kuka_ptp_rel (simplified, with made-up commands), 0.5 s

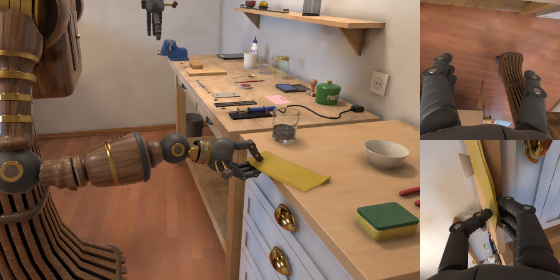R joints -10 27 107 9 -21 -157, 612 -366 905, 97 2 -26, -26 7 -96, 1, tips 0 -5 141, 23 13 147, 0 14 144, -23 13 146. L joints -10 141 121 -47 57 -68, 435 370 1152, 0 0 -100, 0 -100 0, 126, tips 0 76 145, 23 -74 147, 0 -74 147, -23 -74 147. Torso joints 770. Camera 280 -1101 1315, 24 88 -41, 97 -25 1

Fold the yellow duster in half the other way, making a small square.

R: PTP_REL {A1 1.46, A2 12.99, A3 0.01, A4 26.88, A5 -0.35, A6 26.81}
R: GRIP(0.0)
L: PTP_REL {A1 0.03, A2 -0.13, A3 -0.01, A4 -0.11, A5 0.07, A6 0.03}
